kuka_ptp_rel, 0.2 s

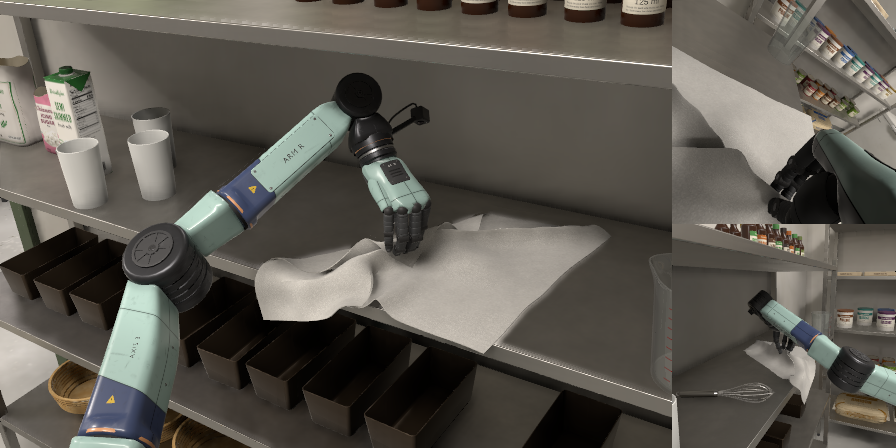R joints 109 -65 81 41 36 113 79, 498 367 44, 1 -4 -100, 33 -94 4, 1, tips 14 29 123, 21 44 123, 4 45 124, -13 47 121, -27 49 109. Camera 245 -662 640, 12 88 -46, 98 -17 -8

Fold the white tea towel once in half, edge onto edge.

PTP_REL {A1 -0.07, A2 0.00, A3 0.01, A4 -0.04, A5 -0.03, A6 0.00, A7 -0.25}
GRIP(0.0)
